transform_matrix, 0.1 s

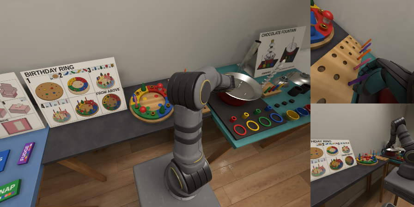R 400 -293 72, 0 0 -100, 96 -27 0, 25, tips 13 21 104, 18 58 105, 3 59 105. Base. Camera 12 134 617, 60 -20 -78, -32 -95 0
matrix: 0.267 0.964 0.000 0.400 0.964 -0.267 -0.001 -0.293 -0.001 0.000 -1.000 0.072; gripper: 0.025; thumb: 0.013 0.021 0.104; index: 0.018 0.058 0.105; middle: 0.003 0.059 0.105
base: 0.000 0.000 0.000

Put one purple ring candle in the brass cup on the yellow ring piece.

matrix: 0.267 0.964 0.000 0.400 0.964 -0.267 -0.001 -0.293 -0.001 0.001 -1.000 0.072; gripper: 0.020; thumb: 0.013 0.024 0.104; index: 0.018 0.054 0.105; middle: 0.003 0.055 0.105
